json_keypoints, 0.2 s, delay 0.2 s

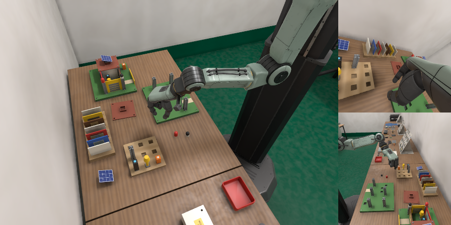R 444 -323 948, -1 -1 -100, 22 -97 0, 15, tips 19 32 149, 20 80 150, 8 52 90, -13 48 79. Base. Camera 914 95 1675, -52 -41 -75, -63 78 1
{"arm": {"points": [445.1, -322.0, 1068.2, 440.0, -305.7, 948.1, 447.8, -339.8, 948.2], "thumb": [19.5, 32.1, 148.6], "index": [20.2, 80.1, 150.5], "middle": [8.2, 52.2, 89.6], "ring": [-13.4, 48.2, 79.3]}, "base": [0.0, 0.0, 0.000]}

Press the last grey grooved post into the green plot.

{"arm": {"points": [504.9, -323.9, 1065.8, 496.3, -309.1, 945.8, 513.5, -339.6, 945.9], "thumb": [19.4, 32.0, 148.7], "index": [20.1, 79.8, 150.4], "middle": [8.2, 52.3, 89.8], "ring": [-13.4, 48.8, 79.2]}}
